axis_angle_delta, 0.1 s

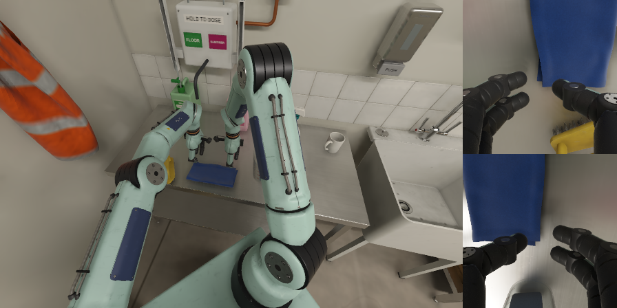R 542 -368 70, 0 0 -100, 72 -70 0, 31, tips 0 -28 176, 15 26 178, -15 26 178. L 666 -230 70, 6 2 -100, -72 70 -3, 31, tips 0 27 176, 15 -26 178, -15 -26 178. Camera 36 -42 817, 55 -35 -76, -54 -84 0

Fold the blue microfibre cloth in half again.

right position: 0.0 0.1 0.0; rotation: -0.01 0.01 1.00 1.0; gripper: 3.1; thumb: 0.0 0.0 0.0; index: 0.0 0.0 0.0; middle: 0.0 0.0 0.0
left position: -0.2 0.2 0.1; rotation: 0.03 0.03 1.00 0.3; gripper: 3.0; thumb: 0.0 0.1 0.0; index: 0.0 -0.1 0.0; middle: 0.0 -0.1 0.0
